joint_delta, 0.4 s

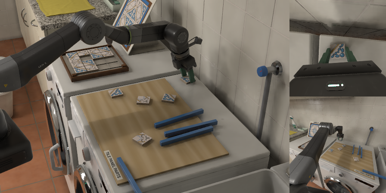R joints 2 82 15 -1 65 3, 899 -93 19, 31 -2 -95, -7 -100 0, 48. Torso joints 490. Base. Camera -176 -1273 928, 49 69 -54, 81 -59 -1

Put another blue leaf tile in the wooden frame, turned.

R500497500500503500490
